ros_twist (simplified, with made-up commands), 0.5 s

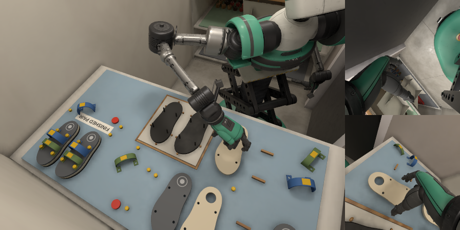R 392 -363 921, -1 -1 -100, 67 74 -1, 95, tips 15 -8 124, 24 102 126, 7 102 125, -10 40 66, -21 39 59. L 12 275 603, -77 -19 -61, -26 -78 57, 96, tips 15 12 123, 21 -106 124, 4 -106 125, -13 -107 122, -28 -104 102. Base. Camera 705 -572 1596, -58 5 -81, 23 97 -10

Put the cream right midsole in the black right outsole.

right_twist: {linear: {x: 0.017, y: 0.018, z: -0.083}, angular: {x: 0.00, y: 0.00, z: 0.00}}
right_gripper: {position: 0.096}
right_thumb: {thumb_x: 0.000, thumb_y: 0.000, thumb_z: 0.000}
right_index: {index_x: 0.000, index_y: 0.000, index_z: 0.000}
right_middle: {middle_x: 0.000, middle_y: 0.000, middle_z: 0.000}
right_ring: {ring_x: 0.000, ring_y: 0.000, ring_z: 0.000}
right_little: {little_x: 0.000, little_y: 0.000, little_z: 0.000}
left_twist: {linear: {x: 0.000, y: 0.000, z: 0.000}, angular: {x: 0.00, y: 0.00, z: 0.00}}
left_gripper: {position: 0.096}
left_thumb: {thumb_x: 0.000, thumb_y: 0.000, thumb_z: 0.000}
left_index: {index_x: 0.000, index_y: 0.000, index_z: 0.000}
left_middle: {middle_x: 0.000, middle_y: 0.000, middle_z: 0.000}
left_ring: {ring_x: 0.000, ring_y: 0.000, ring_z: 0.000}
left_little: {little_x: 0.000, little_y: 0.000, little_z: 0.000}
cmd_vel: {linear: {x: 0.000, y: 0.000}, angular: {z: 0.000}}
